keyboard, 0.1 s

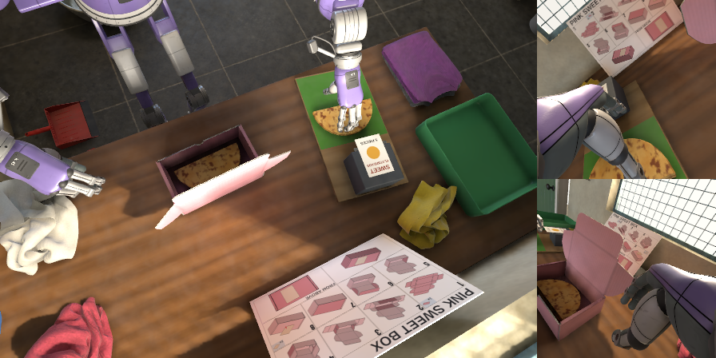R -321 624 175, 29 95 11, 78 -17 -61, 40, tips 15 19 124, 23 74 125, 6 74 125, -10 40 66. L 246 731 410, 0 100 0, -34 0 94, 96, tips 15 14 122, 21 -104 125, 4 -108 124, -13 -109 120. Base. Camera 843, 8 96 27, 100 -8 0

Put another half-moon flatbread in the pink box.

L> d20 f2 w5 e1 thumb 0 2 -1 index 0 -2 -1 middle 0 -2 -1 ring 0 -2 -1
